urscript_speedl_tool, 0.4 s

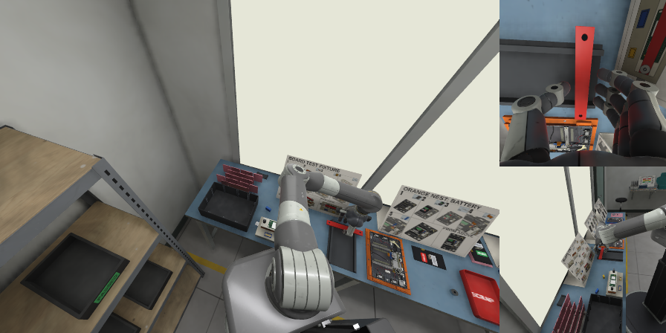R 546 1012 422, 0 100 0, 35 0 94, 45, tips 0 -35 176, 30 34 178, 0 33 178, -30 33 178. Base. Camera 1061, 0 76 65, 100 0 0

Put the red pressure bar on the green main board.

speedl(in_tool([0.000, 0.000, 0.023, 0.00, 0.00, 0.00]), a=5)
rq_move(182)
set_thumb([0.000, 0.005, 0.001])
set_index([0.000, -0.004, 0.000])
set_middle([0.000, -0.004, 0.000])
set_ring([0.000, -0.005, 0.001])
set_base([0.000, 0.000, 0.000])
